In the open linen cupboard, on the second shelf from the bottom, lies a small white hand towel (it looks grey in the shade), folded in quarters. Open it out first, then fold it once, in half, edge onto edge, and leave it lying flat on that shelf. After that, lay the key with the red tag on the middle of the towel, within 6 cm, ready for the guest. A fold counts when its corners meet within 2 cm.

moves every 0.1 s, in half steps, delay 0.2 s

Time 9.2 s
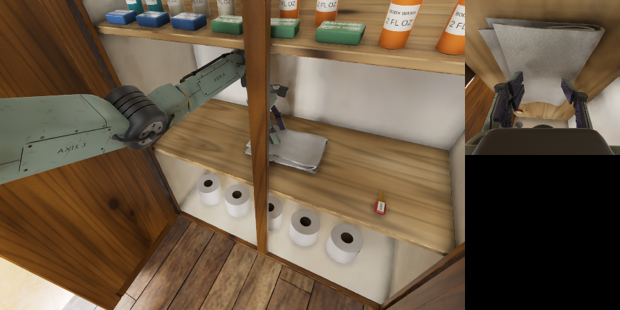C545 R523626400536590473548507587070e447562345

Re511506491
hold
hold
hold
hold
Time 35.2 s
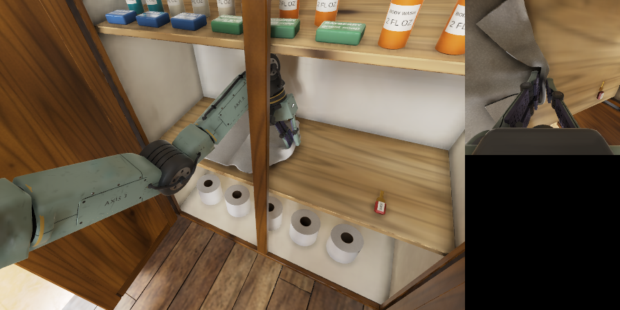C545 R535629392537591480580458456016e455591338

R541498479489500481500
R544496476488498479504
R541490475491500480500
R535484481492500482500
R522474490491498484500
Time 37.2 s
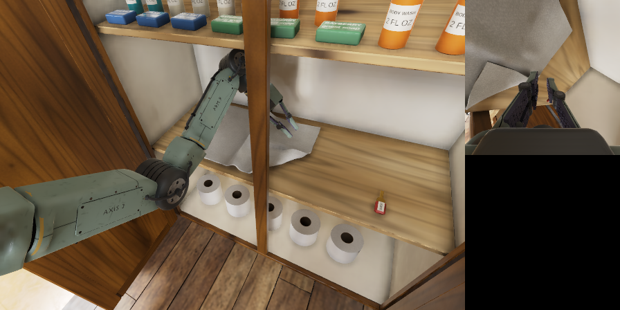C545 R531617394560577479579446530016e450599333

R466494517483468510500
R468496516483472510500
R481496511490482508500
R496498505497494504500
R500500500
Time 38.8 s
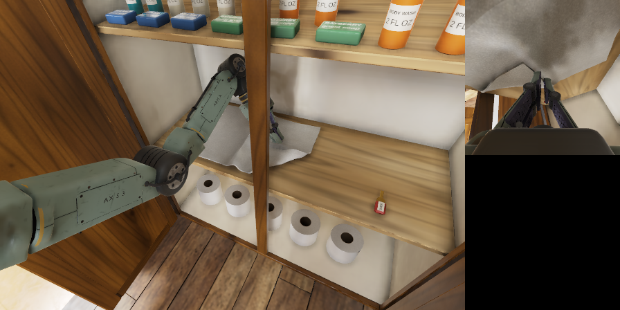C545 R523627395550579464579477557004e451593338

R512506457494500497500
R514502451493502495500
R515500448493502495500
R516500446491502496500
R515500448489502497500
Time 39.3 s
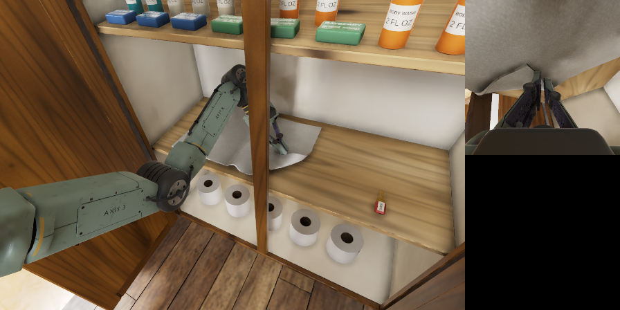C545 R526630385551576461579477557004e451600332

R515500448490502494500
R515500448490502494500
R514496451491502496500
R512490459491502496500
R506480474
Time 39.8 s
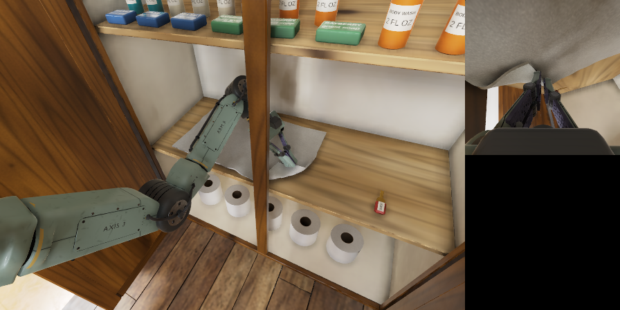C545 R530630371554571454578478558004e451607324

R503468489
R496462514502498499500
R491462537509496500504
R484468562516494500500
R478476576522492502505
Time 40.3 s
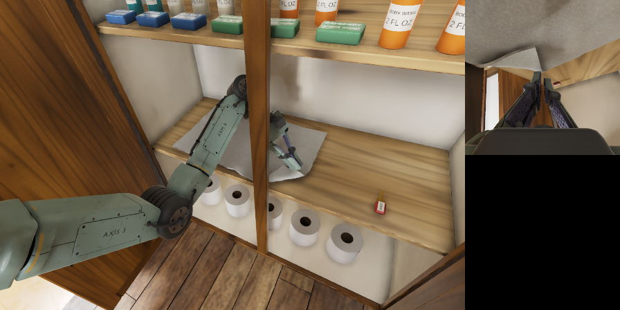C545 R531624366555568452578479559004e452608322

R475480587524490503500
R475484591526488502503
R472484598529488502500
R473486592529488502500
R484492557519492501500
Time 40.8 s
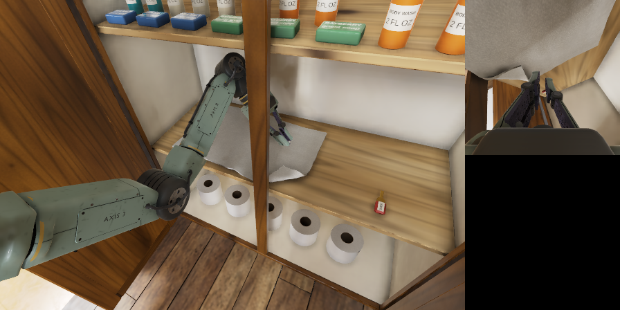C545 R525617386557576469574468560012e450602330

R496498521
hold
hold
R499500498
hold
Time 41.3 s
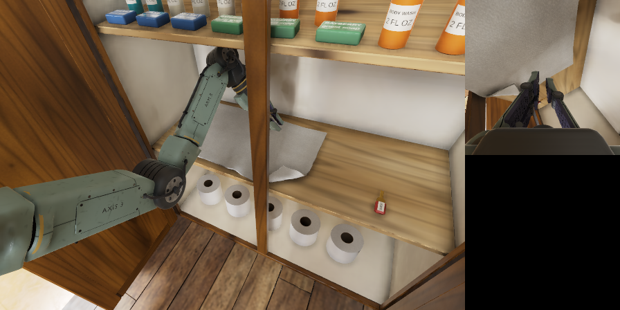C545 R522615399558580483571461559012e448599334

R503504496498500501497
R521522477493494504500
R540542457486490508495
R545550450484490509500
R539548458485490506500
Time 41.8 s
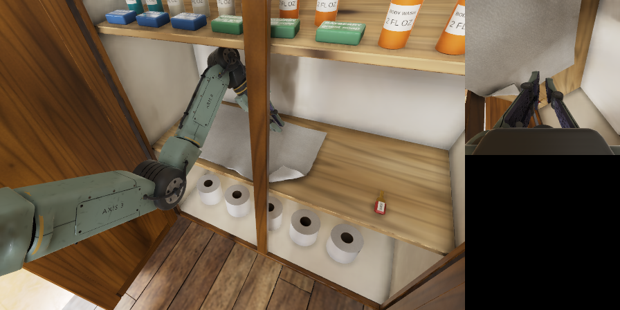C545 R523617397557580483570463561009e449600333

R525544470490494503500
R517538481495496503500
R508526493
R503518498
R501510506
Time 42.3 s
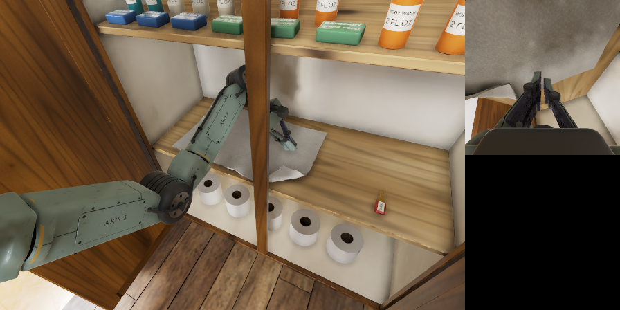C545 R532629387554581478568474569004e452604328

R504506511
R506504515
R507502517
R507498517
R507494512
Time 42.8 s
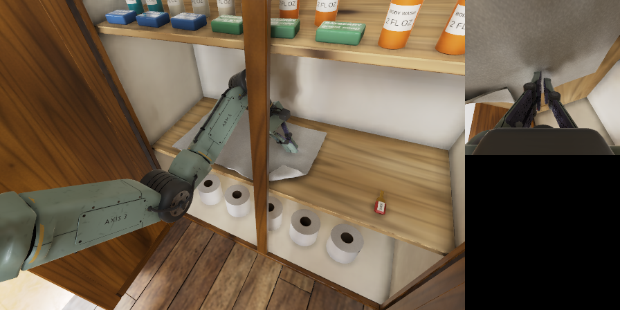C545 R533631389554581478567474569004e453602329

R502486503499502498500
R499478494495506496500
R494472481493510492500
R489472467489516488500
R484474454485522485500
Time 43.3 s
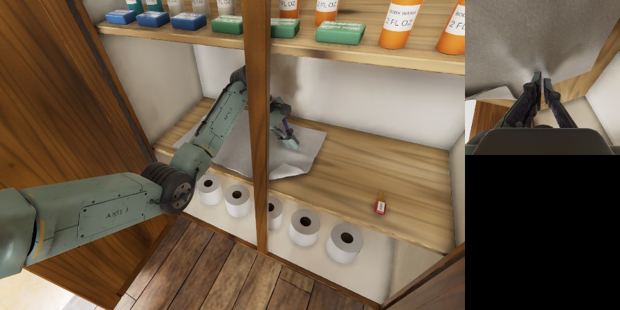C545 R534629391555580475568474568004e454599331

R483480452484524484500
R489488467489516488500
hold
hold
hold
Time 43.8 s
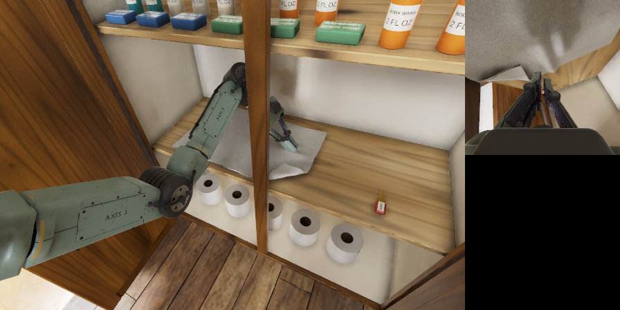C545 R531623381558570459575473560004e452602330

R496512493500506500500
R495524487500510500500
R495530482500510500500
R497526479498508501500
R502518474497508499500
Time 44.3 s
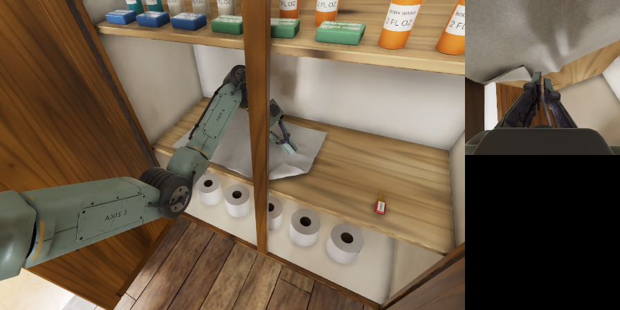C545 R530625379557569456578473557004e452602330

R507512467495506498500
R510506460491504496500
R514504456487504493500
R514500456484504493500
R514500456482504492500
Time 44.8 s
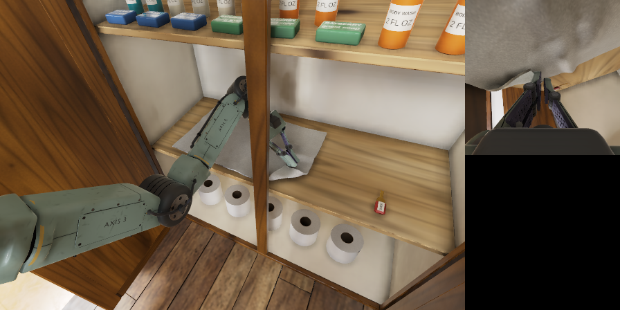C545 R531630372555567450581474553004e452605326

R515496457484504491500
R514490463487502493500
R509480475488502495500
R504470486
R498464508499498498500
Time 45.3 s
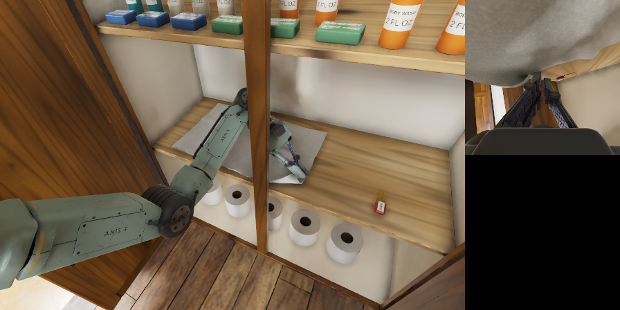C545 R535629360557555440581475554004e452608321

R490462528508494502504
R482468554516492505500
R478478567522490506505
R474484581525486509500
R471486587529484511500
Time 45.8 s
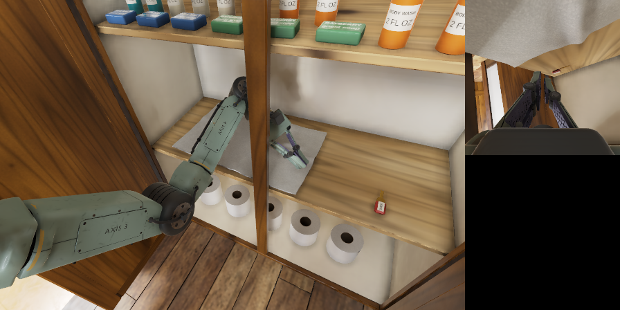C545 R533620365559557443579474556006e453606324

R468488591531482510500
R468490591533484509504
R470488590533484509500
R473488583528484510500
R482492554519488505500
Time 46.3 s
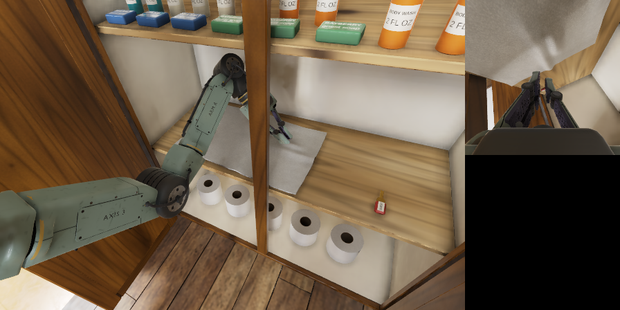C545 R526617385560572466574467559009e450602331

R495498519508496502500
hold
hold
hold
hold
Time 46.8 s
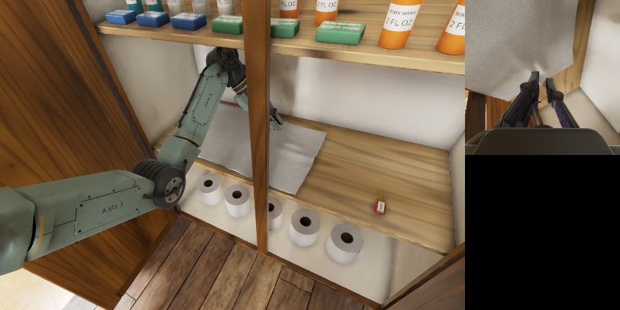C545 R522615399558580484571461559012e448600334

hold
R501500497
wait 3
R531516510502494499497
R563532522505486497500
R576538526508482498496
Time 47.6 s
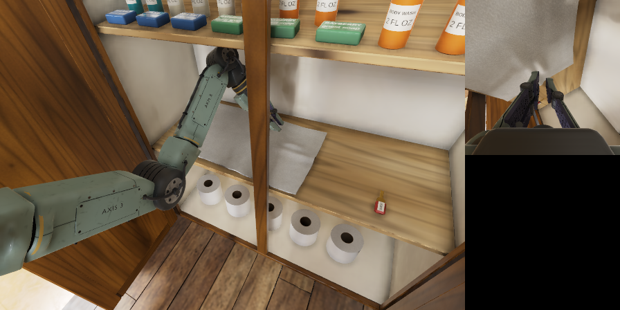C545 R522615399558580484571461559012e448600334

R572536527510484497500
R565536523508486498500
R551536518505488497500
R534532511505490497500
R520528507
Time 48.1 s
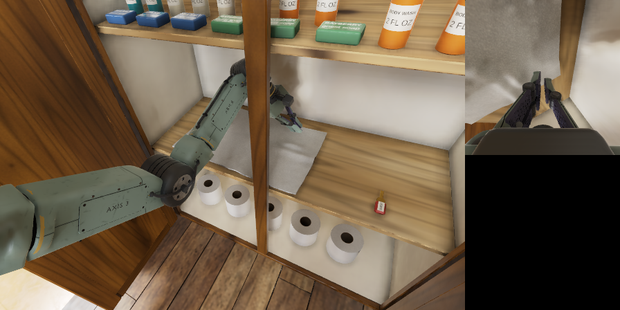C545 R540625405560580496562456565006e455596334

R509524504502498499504
R504518503502498499504
R502510503502498499504
R504508507
R505508513500500500497
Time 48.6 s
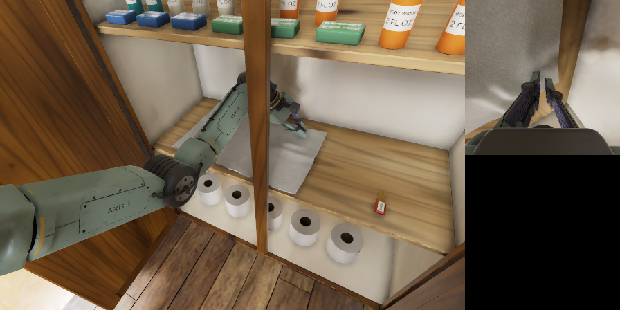C545 R544631407562579500559454566010e456596333

R507508517
R507506517
R507502517
R505498513
R503490510
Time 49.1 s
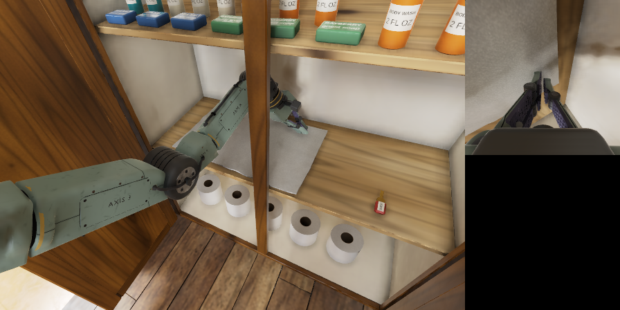C545 R546631410562579500559454566003e457592335

R494480501498502501500
R483468494498504501504
R468464483498506501500
R453464473497510502505
R437464464495512503500
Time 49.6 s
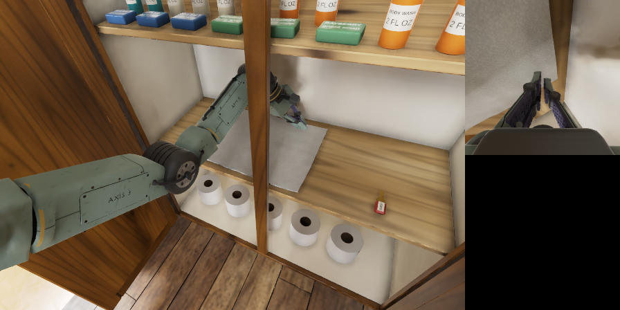C545 R544626411561579498560455566005e458589337

R427464458492514502504
R421466457490516503500
R428470460490518503500
R453480473
R482492487
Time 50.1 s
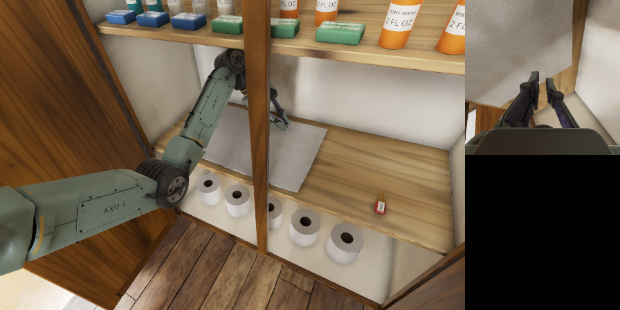C545 R526617401559580487568459560012e450599334

hold
hold
hold
hold
R479504512509512504505
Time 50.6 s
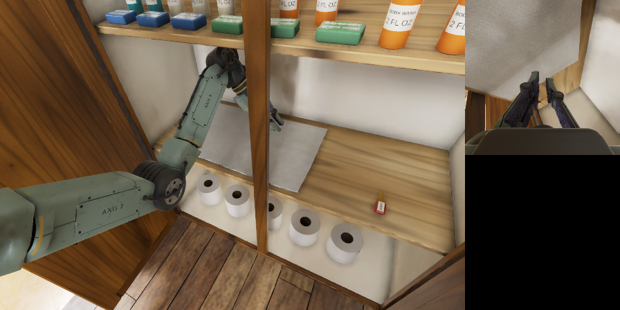C545 R522615398558580484571461559012e448600333

R455506522516524507510
R445506528520530507500
R448508526520532507512
R450508525521530509500
R447506527521530509507
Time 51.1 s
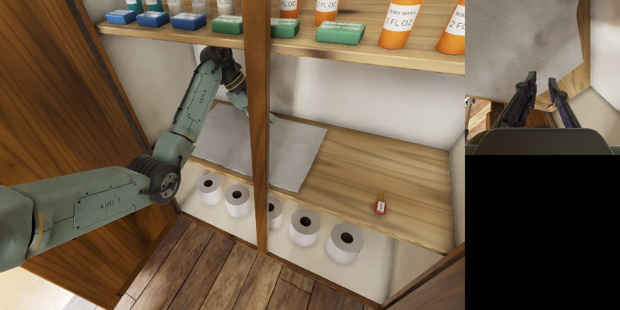C545 R513616403552584484581458541024e445598337

R447506527521530509500
R448508526520528507507
R448508526520528507500
R448506526520530507508
R448506529521530509500
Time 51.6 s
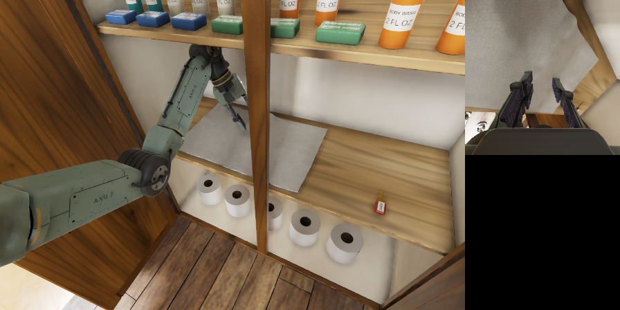C545 R501618409542590487590459513036e439596341

R448506529521530509508
R447506527521530509500
R447506527518530508507
R448510529516526509500
R444512531516524512504
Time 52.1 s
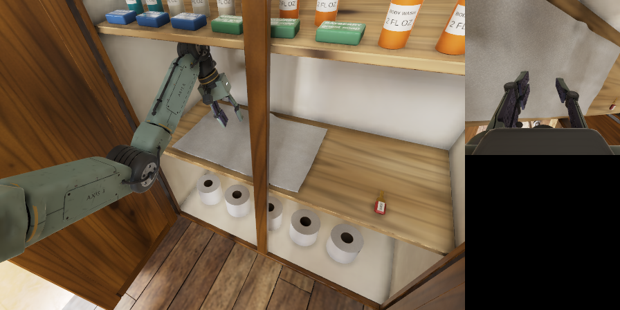C545 R486620417532595495592467478051e432596343

R444514531511520517500
R439518534509516520500
R435522536504512523500
R432522538502508524504
R433522540500506525500
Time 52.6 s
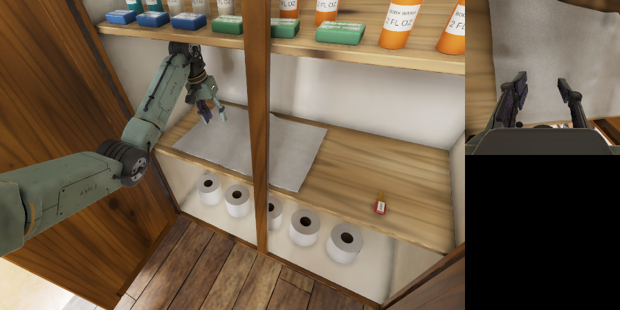C545 R470624426518598500589484457057e426594346

R436522538502506524500
R458514523502504517500
R486504508501502506500
hold
hold
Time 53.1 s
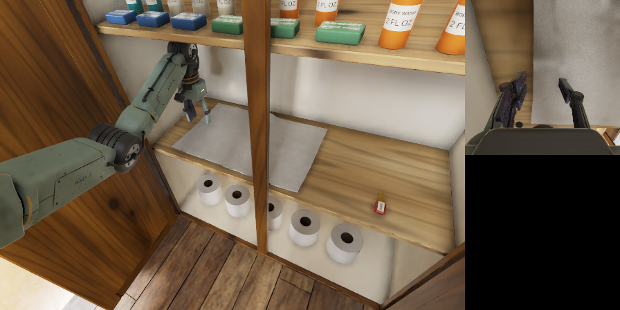C545 R456629434500600500588500452061e423586351

hold
hold
R502514499499504498500
R502526499498506497500
R502530499498506497500
R503522501499504498493
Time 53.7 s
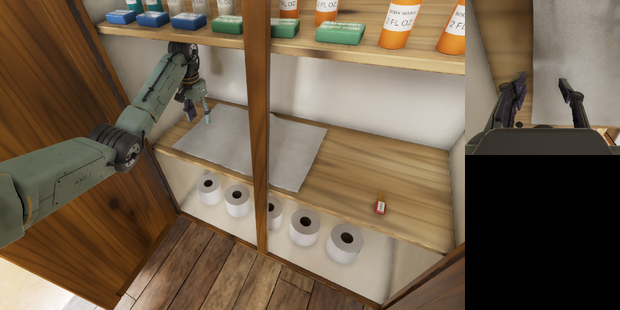C545 R456630434501600500587499451061e423586351

R504514500
R507504496500500500485
R507504496
R507504496500500500490
R507504496
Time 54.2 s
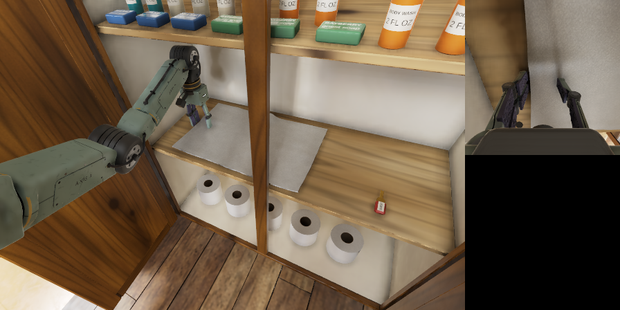C545 R457634433503600499586497448050e424587351

R508504493500498500490
R508504493501498502490
R509504495502500503490
R509504495503500505490
R509504495504500507490
